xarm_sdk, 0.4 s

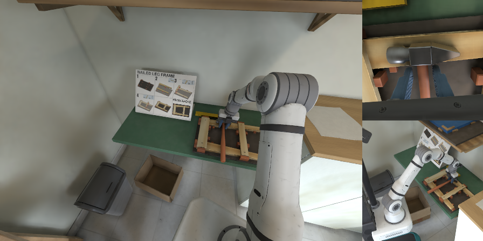R 604 221 864, -3 8 -100, 29 -95 -8, 31. Base. Head 29 47. Camera -7 189 1508, 60 33 -73, 49 -87 0
arm.set_servo_cartesian([603.9, 220.7, 863.9, -175.3, 0.1, 16.7])
arm.set_gripper_position(243)
base.move(0.0, 0.0, 0.0)
head.move(29.0, 47.0)

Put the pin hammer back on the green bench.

arm.set_servo_cartesian([603.3, 223.0, 867.2, -192.2, 0.0, 16.6])
head.move(29.2, 47.0)
